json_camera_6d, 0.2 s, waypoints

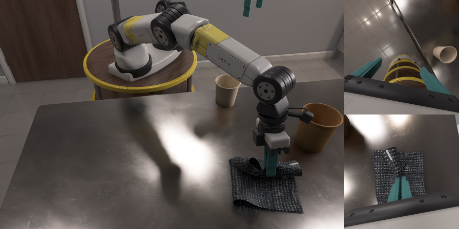R 275 155 763, 14 86 49, 6 49 -87, 4. L 323 -422 1084, 0 76 65, -60 52 -61, 110. Camera 1577, -1 -76 -65
{"right": {"position": [0.275, 0.155, 0.763], "rotation": [0.988, -0.154, -0.013, 0.065, 0.488, -0.870], "gripper": 0.004}, "left": {"position": [0.323, -0.422, 1.084], "rotation": [0.800, 0.387, -0.459, -0.600, 0.521, -0.607], "gripper": 0.110}}

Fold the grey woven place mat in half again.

{"right": {"position": [0.275, 0.157, 0.762], "rotation": [0.989, -0.149, -0.025, 0.051, 0.485, -0.873], "gripper": 0.000}, "left": {"position": [0.323, -0.422, 1.084], "rotation": [0.800, 0.386, -0.459, -0.600, 0.521, -0.607], "gripper": 0.110}}
